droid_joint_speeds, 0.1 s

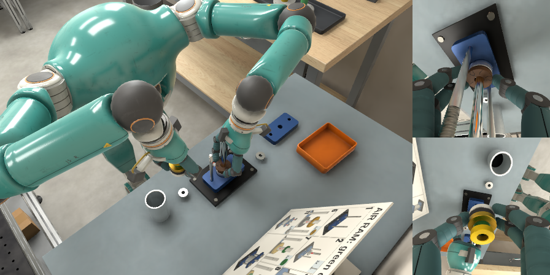R joints 133 68 -65 95 121 -101 -130, 483 -122 187, -6 23 -97, -97 -26 0, 30, tips 0 -24 145, 12 23 146, -12 23 146. L joints 128 53 -76 97 -66 82 48, 483 6 58, -11 -24 -96, 91 -42 0, 34, tips 0 23 145, 12 -31 147, -12 -26 147. Torso joints 329. Base. Camera 807 -303 749, -48 38 -79, 66 75 -4

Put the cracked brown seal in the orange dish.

[0.00, 0.00, 0.00, 0.00, 0.00, 0.00, 0.00, 0.88, 0.000, 0.000, 0.000, 0.000, 0.000, 0.000, 0.000, 0.000, 0.000, 0.19, -0.01, 0.12, -0.18, 0.17, 0.25, -0.02, 0.85, 0.000, 0.000, 0.000, 0.000, 0.000, 0.000, 0.000, 0.000, 0.000, 0.000, 0.000, 0.000, 0.00]
